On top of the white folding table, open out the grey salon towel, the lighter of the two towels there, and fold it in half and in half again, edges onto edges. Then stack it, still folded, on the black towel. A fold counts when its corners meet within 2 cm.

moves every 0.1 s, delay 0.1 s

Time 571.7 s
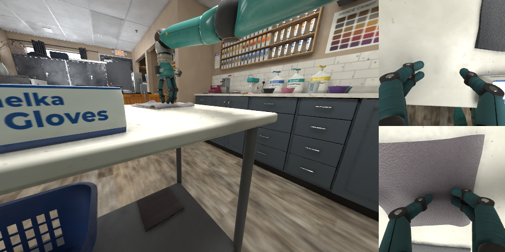C514 R473506392500600500570500428035t500473645i512525646m488526647e525456339 L381483269482595525582500558070t500544646i512458647m488457647e369464194 E466514

R500505500
R500505500
R500505500
R500506500
R500500500
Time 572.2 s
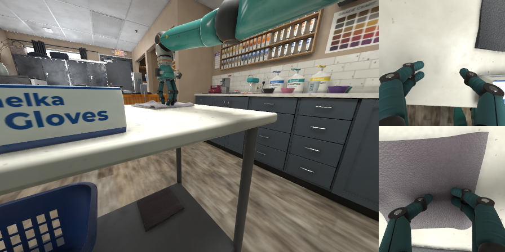C514 R473508392499600500570501428035t500473645i512525646m488526647e525457339 L381483269482595525582500558070t500544646i512458647m488457647e369464194 E466514

hold
Ri500501501
hold
Rm500501500
hold
R502501499500498499500i500502500
R509501497500494499500
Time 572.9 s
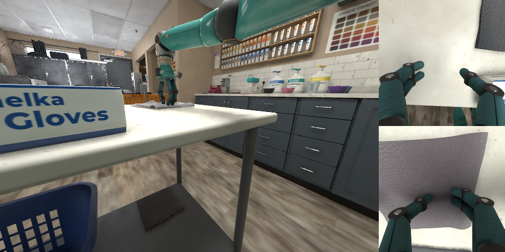C514 R473507392500600500570500428035t500473645i512525647m488526646e525457339 L381483269482595525582500558070t500544646i512458647m488457647e369464194 E466514

R517501495500490500500t500500501
R524501492500486501500
R528502490500483500500
R529502490500482500500
R528502490499482500500
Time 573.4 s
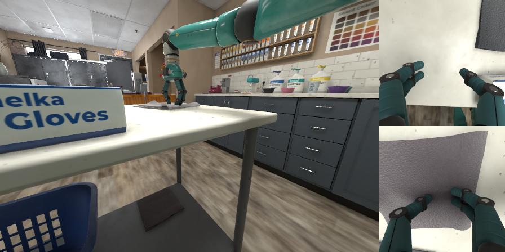C514 R482508388500600501583500445036t500473646i512526646m488526646e540457342 L381483269482595525582500558070t500544646i512458647m488457647e369464194 E466514

R529502490499482500500
R529502489500482499500m500502501
R529502489500482499500i500502501
R529502490499482500500t500500499
R529502490499483500500
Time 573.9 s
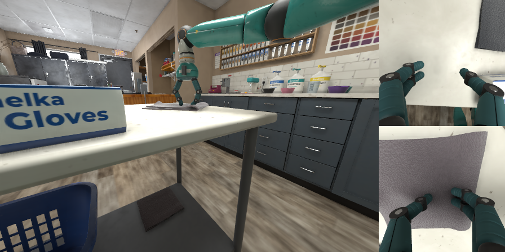C514 R497508382500600501597500475036t500473646i512526646m488526647e559456341 L381483269483595525582500558070t500544646i512458647m488457647e369464194 E466514

R529502489499483499500
R529502489500482499500
R529502490500482500500
R530502490499482500500
R530502490499482500500m500502500
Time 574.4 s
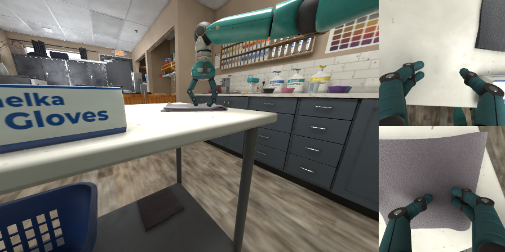C514 R513508376500600501600500508036t500473645i512526647m488526647e575454336 L381483269483595525582500558070t500544646i512458647m488457647e369464194 E466514

R529502489500482499500
R529502489500482499500
R529502490499482500500i500502500
R528502490499483500500m500503501
R523502492499486500500
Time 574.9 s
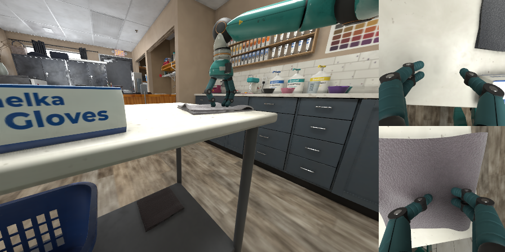C514 R528508370500600501591500541036t500473645i512526647m488526646e589451328 L381483269483595525582500558070t500544646i512458647m488457647e369464194 E466514

R518502494499489500500t500499501
R513502496500492499500
R509502497500495499500i500502501
hold
hold
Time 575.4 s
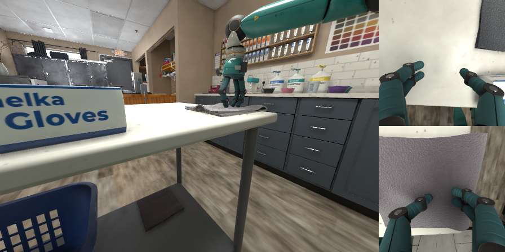C514 R537508367500600501582499557036t500473646i512526646m488526647e596449322 L381483269482595525582500558070t500544646i512458647m488457647e369464194 E466514

Rm500502500
hold
R500496500t500492500i500509500m500509500
R501487500t500481500i500519500m500519500
R500476499498501502500t500477499i500522499m500520500
R498464496496501505500t500488500i500511500m500510500
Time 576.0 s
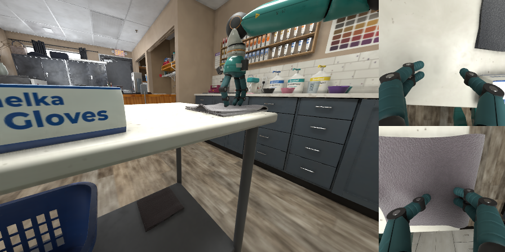C514 R537506367501600501582499557051t500466646i512534647m488534647e596448322 L381483269482595525582500558070t500544646i512458647m488457647e369464194 E466514

R495460494496500506500t500498500i500502500m500502500
R495466493496500506500
R495475493496500506500
R496482495496500505500m500499500
R498488497497500503500
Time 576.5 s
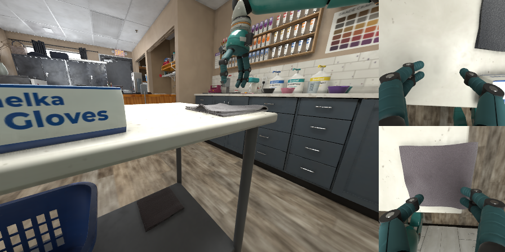C514 R535488364490599494582512556072t500455646i512544647m488544647e596446321 L381483269482595525582500558070t500544646i512458647m488457647e369464194 E466514

R499494498
hold
hold
R506504505498500503500t500502500i500498500m500498500
R512509511496500506500t500505500i500496500m500495500
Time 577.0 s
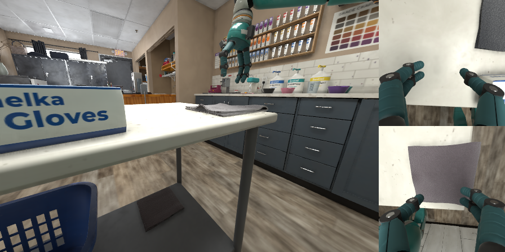C514 R534485363488599491581515556071t500455646i512544647m488544647e596446321 L381483269482595525582500558070t500544646i512458647m488457647e369464194 E466514

R518513515494501509500i500495500
R522515517493501511500t500505500i500495500m500495500
R523516519493501512500t500504500i500495500m500496500
R523516519493501512500t500505499i500497499m500496499
R522518517492501512500t500502500i500498500m500498500
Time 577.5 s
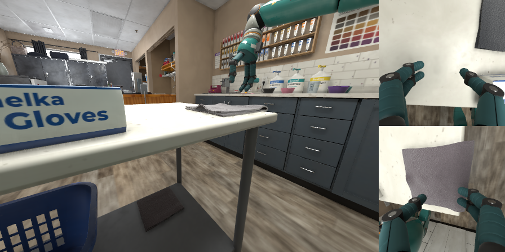C514 R543491370471594480578535552059t500461646i512538647m488538647e599447319 L381483269482595525582500558070t500544646i512458647m488457647e369464194 E466514

R519521514492501513500i500499500
R515525510491500514500t500499500
R511528507491500514500
R503529502493500512500
R496527497495500508500
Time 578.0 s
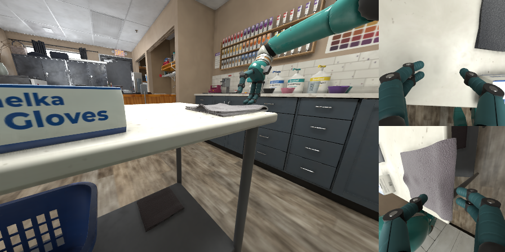C514 R552503377448579466566562543056t500463645i512536647m488536647e596453324 L381483269482595525582500558070t500544646i512458647m488457647e369464194 E466514

R490518493
R487509492
R489503493
R492501494
R496500497
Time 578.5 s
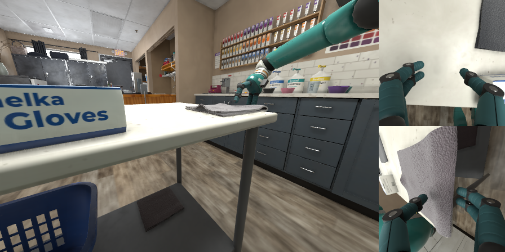C514 R547511374443573463561568540056t500463645i512536647m488536647e596455324 L381483269482595525582500558070t500544646i512458647m488457647e369464194 E466514

R499500499
hold
R500500500
Rt500504500i500496500m500496500
Rt500505500i500495500m500495500
R501499501t500505500i500495500m500495500
R501498501t500505500i500495500m500495500
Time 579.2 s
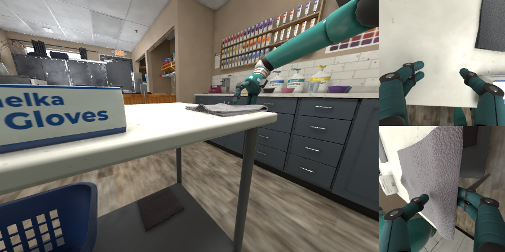C514 R546511373443573463561568540049t500466645i512533647m488533647e596455324 L381483269482595525582500558070t500544646i512458647m488457647e369464194 E466514

R501498501t500505500i500495500m500495500
Rt500505500i500495500m500494500
R501499501t500505500i500495500m500494500
R501499501t500505500i500495500m500494500
R501498500t500505500i500495500m500494500
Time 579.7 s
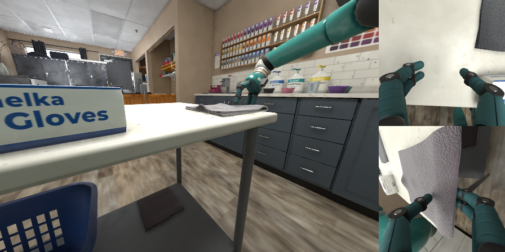C514 R547511374443573463561568540035t500473645i512526647m488525647e596455324 L381483269482595525582500558070t500544646i512458647m488457647e369464194 E466514

R501498500t500505500i500495500m500494500
R502499500t500505500i500495500m500499500
R501499501t500505500i500495500
R501499501t500505500i500494500
R501498501t500505500i500494500
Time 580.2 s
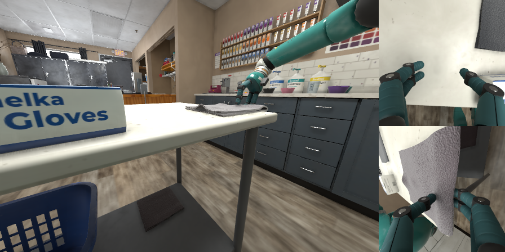C514 R548510374443573463561568540022t500481645i512519647m488522647e596455324 L381483269482595525582500558070t500544646i512458647m488457647e369464194 E466514

Rt500505500i500500499
R501498500t500505500i500501499
Rt500505500
R502499501t500505500
R502499501t500505500
